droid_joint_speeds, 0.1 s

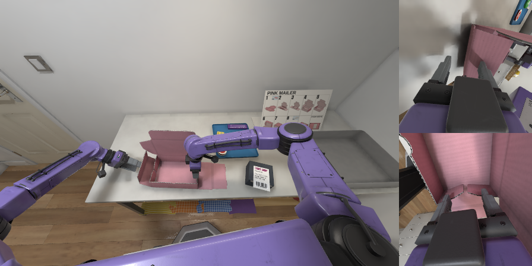R joints 80 28 77 105 -77 -90 26, 417 -42 81, 0 0 -100, 99 -16 0, 73. L joints 64 61 90 80 -26 -80 10, 482 263 75, -14 -70 -70, -15 -68 72, 66. Torso joints 815. Base. Head -9 50. Camera 122 -12 726, 63 -10 -77, -16 -99 0

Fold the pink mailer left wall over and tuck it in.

[0.00, 0.01, 0.00, 0.01, 0.00, 0.00, 0.00, 0.21, 0.00, 0.00, 0.00, 0.01, 0.00, 0.01, 0.00, 0.30, 0.000, 0.000, 0.000, 0.00, 0.00, 0.00]
